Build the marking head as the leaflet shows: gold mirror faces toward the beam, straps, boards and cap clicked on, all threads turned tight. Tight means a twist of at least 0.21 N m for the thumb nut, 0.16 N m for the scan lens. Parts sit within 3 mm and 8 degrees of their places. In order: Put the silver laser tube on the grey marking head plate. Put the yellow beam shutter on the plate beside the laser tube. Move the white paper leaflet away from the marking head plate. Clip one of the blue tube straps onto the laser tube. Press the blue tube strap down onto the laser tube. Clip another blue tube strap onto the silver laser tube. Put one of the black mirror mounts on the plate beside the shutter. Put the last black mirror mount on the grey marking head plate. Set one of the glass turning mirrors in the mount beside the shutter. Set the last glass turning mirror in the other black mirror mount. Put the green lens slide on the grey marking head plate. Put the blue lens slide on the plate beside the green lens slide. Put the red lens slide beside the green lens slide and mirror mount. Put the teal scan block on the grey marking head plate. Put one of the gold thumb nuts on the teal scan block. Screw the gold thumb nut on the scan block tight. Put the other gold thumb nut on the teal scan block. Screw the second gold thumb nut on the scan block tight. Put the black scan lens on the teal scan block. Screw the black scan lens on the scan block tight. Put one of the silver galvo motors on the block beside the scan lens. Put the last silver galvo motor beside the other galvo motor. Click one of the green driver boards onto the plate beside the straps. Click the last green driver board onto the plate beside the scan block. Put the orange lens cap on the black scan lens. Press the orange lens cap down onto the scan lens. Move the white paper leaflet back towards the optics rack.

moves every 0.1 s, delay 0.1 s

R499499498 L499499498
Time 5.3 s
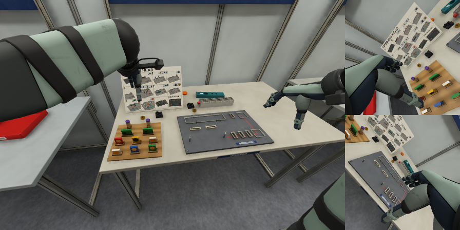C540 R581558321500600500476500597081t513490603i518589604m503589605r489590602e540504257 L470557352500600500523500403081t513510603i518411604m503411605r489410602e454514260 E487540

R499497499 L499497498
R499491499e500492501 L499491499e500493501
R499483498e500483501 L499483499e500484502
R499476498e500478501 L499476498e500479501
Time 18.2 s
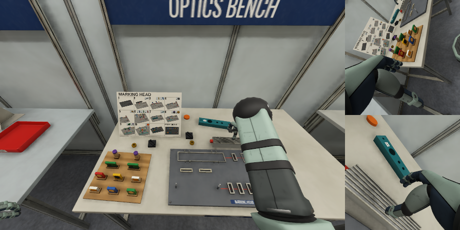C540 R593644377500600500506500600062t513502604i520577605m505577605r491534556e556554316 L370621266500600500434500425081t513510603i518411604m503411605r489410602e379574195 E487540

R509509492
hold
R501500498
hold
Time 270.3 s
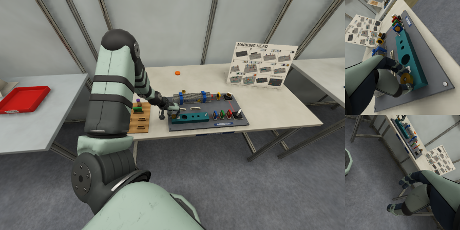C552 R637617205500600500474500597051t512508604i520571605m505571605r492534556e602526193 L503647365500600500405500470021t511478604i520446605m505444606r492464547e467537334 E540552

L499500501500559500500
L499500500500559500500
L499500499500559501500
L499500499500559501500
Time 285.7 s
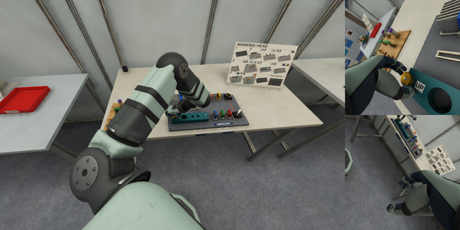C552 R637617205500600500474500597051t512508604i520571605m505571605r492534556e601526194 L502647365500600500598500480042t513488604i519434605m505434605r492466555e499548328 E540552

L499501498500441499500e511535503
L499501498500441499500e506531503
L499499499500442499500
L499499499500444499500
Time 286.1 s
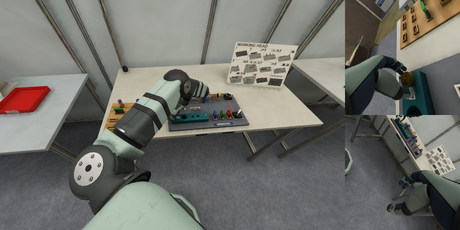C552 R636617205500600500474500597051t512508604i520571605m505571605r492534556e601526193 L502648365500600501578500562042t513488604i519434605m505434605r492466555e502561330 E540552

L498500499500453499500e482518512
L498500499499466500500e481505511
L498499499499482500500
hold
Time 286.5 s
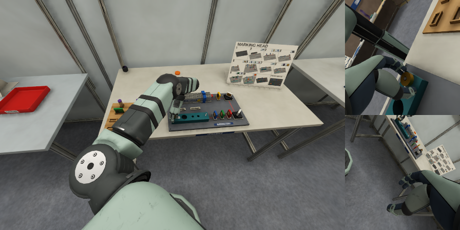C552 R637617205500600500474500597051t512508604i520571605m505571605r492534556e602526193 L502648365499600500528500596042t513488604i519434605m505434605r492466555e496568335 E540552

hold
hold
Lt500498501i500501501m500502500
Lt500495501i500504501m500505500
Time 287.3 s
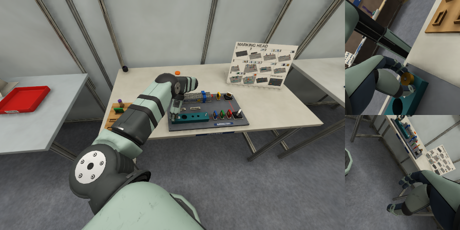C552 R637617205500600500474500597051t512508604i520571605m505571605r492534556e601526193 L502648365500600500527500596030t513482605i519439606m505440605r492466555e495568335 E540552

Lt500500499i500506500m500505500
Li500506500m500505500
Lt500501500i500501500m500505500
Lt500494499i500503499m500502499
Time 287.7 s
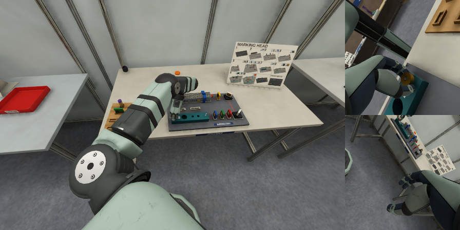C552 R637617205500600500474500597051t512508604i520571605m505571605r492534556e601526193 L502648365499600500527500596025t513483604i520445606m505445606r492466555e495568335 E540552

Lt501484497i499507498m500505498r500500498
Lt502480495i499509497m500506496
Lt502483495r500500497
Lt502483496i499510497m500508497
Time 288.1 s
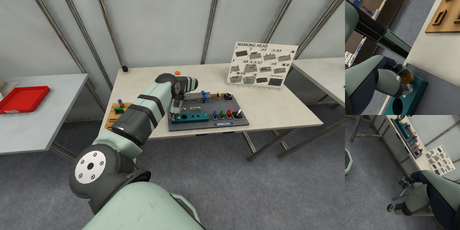C552 R637617205500600500474500597051t512508604i520571605m505571605r492534556e601526193 L502648365500600500527500596022t512479604i520445605m505446605r492466553e495568335 E540552

L498500500500502500500r500500498
L498499500500511500500r500500498
L498499500500523500500t503482495i498511497m499509497r500500498
L498500500500538499500t503480494i498512496m499510496r500500498
L498500500501550499500t502483496i498510497m500508497r500500498
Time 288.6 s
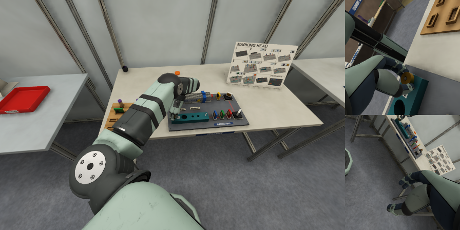C552 R637617205500600500474500597051t512508604i520571605m505571605r492534556e601526193 L502648365499600500542501591021t512479604i520445606m505446605r492466551e498567334 E540552

L498500500501555500500t502482495i499511497m500509497r500499498
L498500500500556500500t502480494i498513496m500510496
L498500501500556500500t502482495i499511497m500509497r500499499
L498500501500556500500
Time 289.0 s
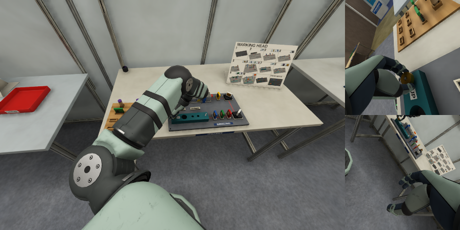C551 R637617205500600500474500597051t512508604i520571605m505571605r492534556e601526194 L502648365500600500593500536021t513479604i520445606m505446605r492465548e504556328 E540552

L499499501501556500500r499499499
L499500501501556500500t502480494i498512496m499509496
L500500501501556500500t502477492i498513495m499511495
L500500501500555500500t502476492i498514495
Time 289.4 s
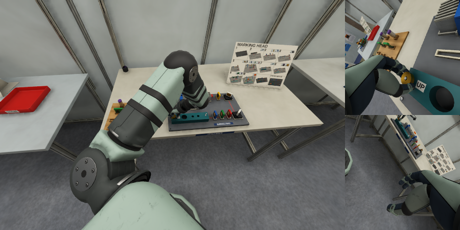C551 R637617205500600500474500597051t512508604i520571605m505571605r492534556e601526194 L502648365500600500589500455021t513479604i521445606m505446605r491464547e505543322 E540552

L500500501500556499500
L500500500500555499500
L500500500500550499500
L500500500500546500500
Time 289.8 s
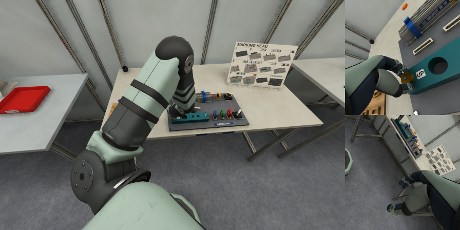C551 R637617205500600500474500597051t512508604i520571605m505571605r492534556e602526194 L502648365500600500529500404020t513479604i521445605m505447605r491464547e500535321 E540552

L500500499500544500500
L500500499500542499500e460498517
L500500499500542499500t503478493
L500500499500546500500t503477492i497514495
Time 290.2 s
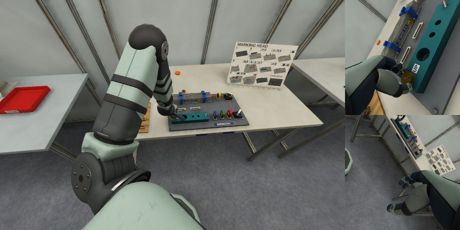C552 R637617205500600500474500597051t512508604i520571605m505571605r492534556e602526193 L502648365500600500466500406020t512479604i521445605m505447605r491464547e484532327 E540552

L501500499500550500500
L501500499500554499500
L500500498500556499500
L500500498500557500500
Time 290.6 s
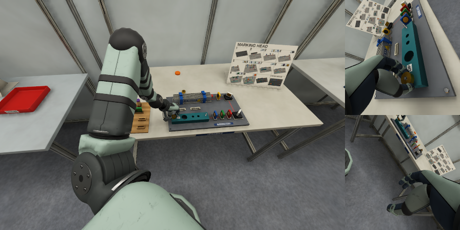C552 R637617205500600500474500597051t512508604i520571605m505571605r492534556e602526193 L503648365500600500413500451020t512479604i520445605m505447605r491464547e471536333 E540552

L500500499500557500500
L499500499500556500500
L499500498500555500500
L498500498500549500500
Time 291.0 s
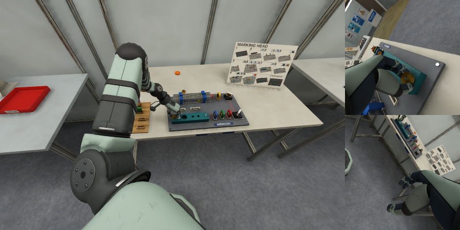C552 R637617205500600500474500597051t512508604i520571605m505571605r492534556e602526193 L502648365500600500405500531020t513479604i520445605m505447605r491464547e471547338 E540552

L498500498500538500500
L498500499500530500500
L498500499500529501500
L497500499500528501500
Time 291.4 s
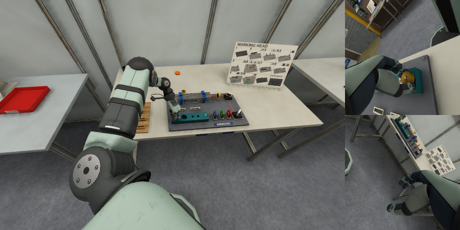C552 R637617205500600500474500597051t512508604i520571605m505571605r492534556e601526193 L502648365500600500440500580020t514479604i520445605m505447605r491464547e474558340 E540552

L497500499500526500500
L497500499500521500500
L497500499500517500500
L496501499500511501500t498478492i498516495m501509496
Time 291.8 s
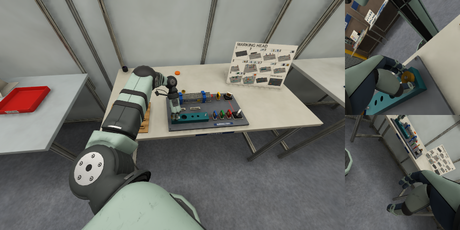C552 R636617205500600500474500597051t512508604i520571605m505571605r492534556e601526193 L502648365500600500473500596020t516478604i520444605m504448605r491464547e476565341 E540552

hold
Lt496478492
hold
hold
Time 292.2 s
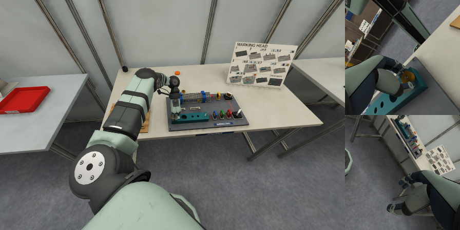C552 R636617205500600500474500597051t512508604i520571605m505571605r492534556e601526194 L502648365500600500483500599020t517478604i520444605m505448605r491464547e476567342 E540552

L496500500500505500500
L496500500500514500500t495478492m500508496
L495500499500519501500
L495500500500521501500
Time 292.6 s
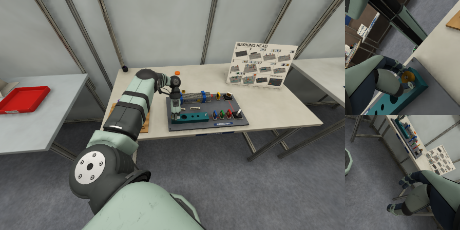C551 R636617205500600500474500597051t512508604i520571605m505571605r492534556e601526194 L502648365501600500493500600020t516478604i520444606m505447605r491464547e477568342 E540552

L495500500500516500500
L495500500500508500500t494478493m500508497
L495500500500502501500
hold
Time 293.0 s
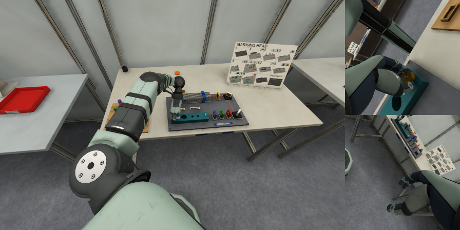C551 R636617205500600500474500597051t512508604i520571605m505571605r492534556e601526194 L502648365501600500514500599020t516478604i520443606m505448604r491464547e479570341 E540552

Lt493478492i498517494
L495500500500505500500
L495500500500514500500
L495500500500520501500e514500496
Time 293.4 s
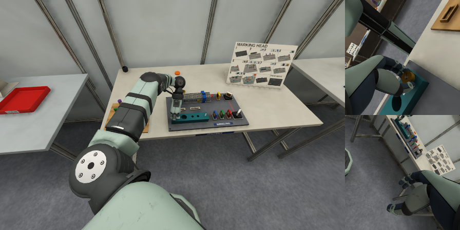C551 R636617205500600500474500597051t512508604i520571605m505571605r492534556e601526194 L502648365501600500517500599020t516478604i520443606m505448605r491464547e480571341 E540552

L495500501500522501500t492478492e518498496
L495500501501516501500e514496494
L494500501501508501500
Lt491478491m500506497
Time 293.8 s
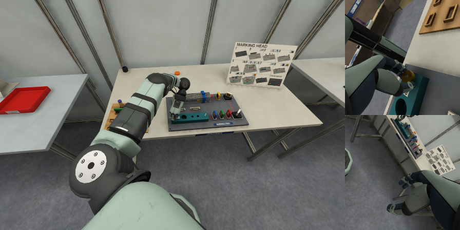C551 R636617205500600500474500597051t512508604i520571605m505571605r492534556e601526194 L502648365500600500542500591020t516478604i519442606m505449604r491464547e486570340 E540552

L494500502500501500500
hold
Lt490478492i499516496
L494500501500506501500
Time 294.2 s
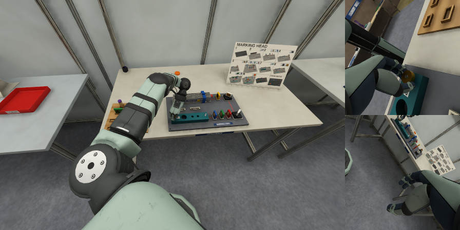C551 R636617206500600500474500597051t512508604i520571605m505571605r492534556e601526194 L502648365501600500544500590020t516478604i519442606m504449604r491464547e486570339 E540552

L494500502500514501500t490478492i499519494e514498496
L494499503501520501500t502485495i499519493e521494490
L494499504501521500500t512490497i499515495m500505497e524493488
L494499506501516500500m500504498e520494490
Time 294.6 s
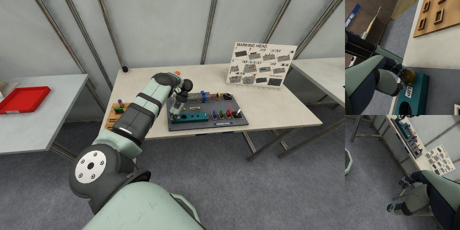C551 R636617206500600500474500597051t512508604i520571605m505571605r492534556e601526195 L502648365500600499559500581004t501465599i520444606m505453603r491464547e492569338 E540552

Lt512488496i498517495m500506498e508497495
Li498518495
Lt510487496i498519495m500507498
Li498518495m500506497
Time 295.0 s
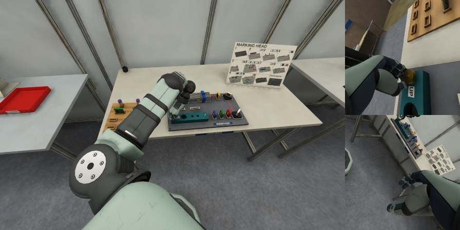C551 R636617206500600500474500597051t512508604i520571605m505571605r492534556e600526195 L502648365500600499570500571005t504466600i520443606m505454603r491464547e497568335 E540552

Lt505494499i499508498m500503499
L494499506t500500499i499499500m500499500
Le501495498
L493500505t501501500i500500499m500499499
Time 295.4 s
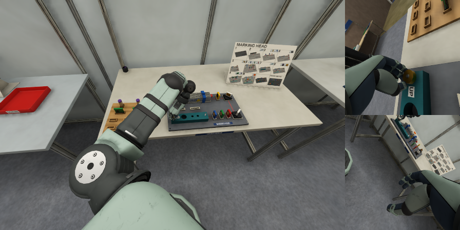C551 R636617206500600500474500597051t512508604i520571605m505571605r492534556e601526195 L502648365500600499570500571007t502467600i521442607m504453604r491464547e497567335 E540552

Lt502502500i500500499m500499499
Li500500499m501498499
Lt503507501i500496499m501493500r500500501
Lt507514503i499494499m501486501r500501504
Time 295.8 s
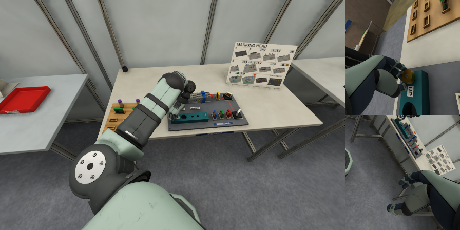C551 R636617206500600500474500597051t512508604i520571605m505571605r492534556e601526195 L502648365501600499570500571011t503469600i521440606m504451603r491464547e498566334 E540552

L493495503501499501500t509520504i499491499m502479502r501502505
L493488502m502475502r501502506
L497482500t503508501i500497500m502487500e502483497
L500479497m500499500r500500503e503480495
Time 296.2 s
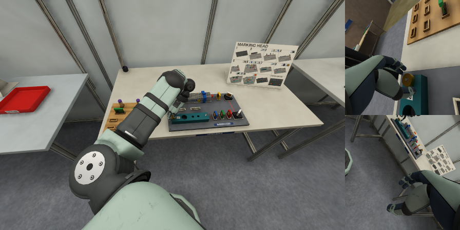C552 R636616205500600500474500597051t512508604i520571605m505571605r492534556e602526193 L502645365500600500570500571046t512488604i520431605m506428605r492466553e498565333 E540552

L501484496t501501500i500501500m499505500e502485496
L500492498
hold
hold
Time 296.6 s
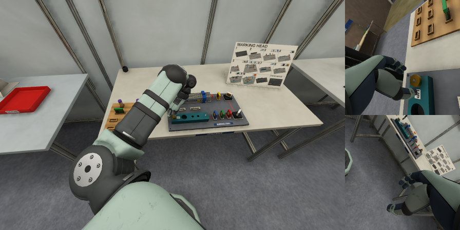C551 R637617205500600500474500597051t512508604i520571605m505571605r492534556e601526194 L502640365500600500570500572046t512490604i520431605m505431605r492466555e499558332 E540552

hold
hold
hold
B507500500
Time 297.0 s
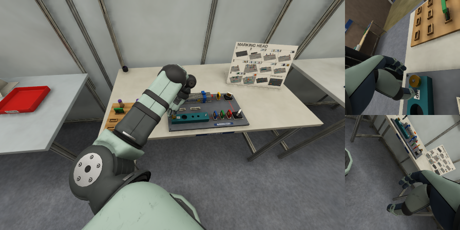C552 R637617205500600500474500597051t512508604i520571605m505571605r492534556e602526193 L502640365500600500570500572046t513490604i520432605m505432605r492466555e499558332 E540552

B518500500
B530500500
B539500501
B545500501
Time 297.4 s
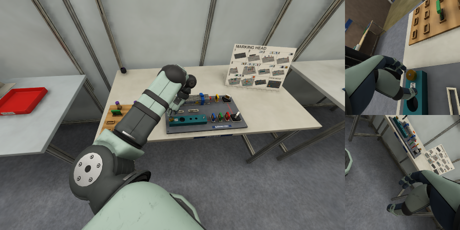C551 R637617206500600500474500597051t512508604i520571605m505571605r492534556e602527193 L503640366500600501570500572046t513490604i520432605m505432605r492466555e499559332 E540552

L500501501 B547500501
B545500500
B540500500
B531501500
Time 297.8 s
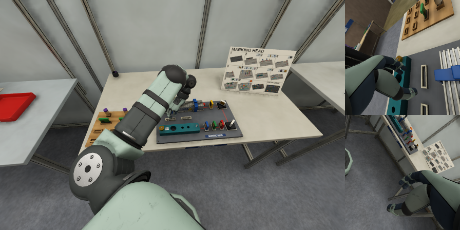C552 R636617205500600500474500597051t512508604i520571605m505571605r492534556e600526191 L502640365500600500570500572046t513490604i520432605m505432605r492466555e497558329 E540552

B519501500
B508500500
hold
hold
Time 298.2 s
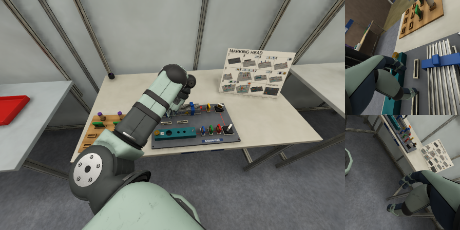C552 R636617204500600500474500597051t512508604i520571605m505571605r492534556e601526192 L501640364500600500570500572046t513490604i520432605m505432605r492466555e499558330 E540552

hold
hold
hold
hold
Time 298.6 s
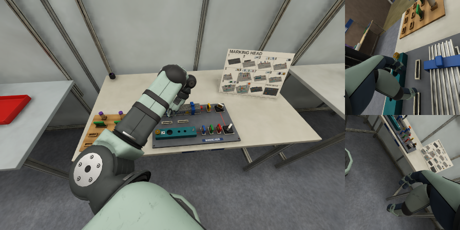C552 R637617205500600500474500597051t512508604i520571605m505571605r492534556e602526194 L502640365500600500570500572046t513490604i520432605m505432605r492466555e499558332 E540552

hold
hold
hold
L498500500500499500500
